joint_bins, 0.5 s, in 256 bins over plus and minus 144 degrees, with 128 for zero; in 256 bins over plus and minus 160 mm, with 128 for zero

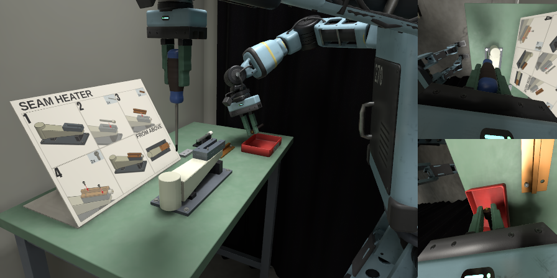R joints 102 43 -124 85 -65 76 129, 413 -303 925, -38 7 -92, 92 -11 -39, 17. L joints 108 37 -86 95 -81 100 130, 464 185 1168, 1 0 -100, 95 -33 1, 29. Torso joints 519. Base. Camera 206 681 1239, 34 -88 -33, -93 -36 1

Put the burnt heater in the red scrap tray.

124 128 128 129 126 123 128 0 128 128 128 128 128 128 128 0 128 128 128 128
